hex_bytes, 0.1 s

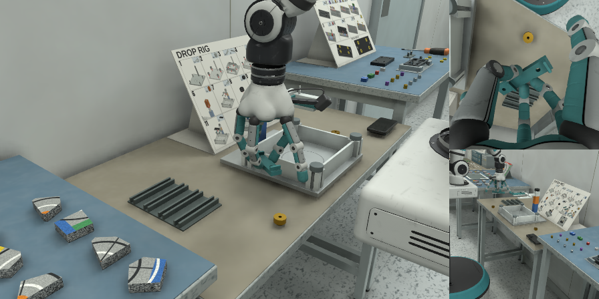R 75 333 678, 0 100 0, -92 0 -38, 21, tips 0 -18 147, 89 -29 145, 11 15 147, -11 15 147, -100 -33 140. Base. Camera 471, 0 42 91, 100 0 0

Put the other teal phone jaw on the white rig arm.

79777276D7F6805798F52800800800800800800800800800800800800800800800800800800
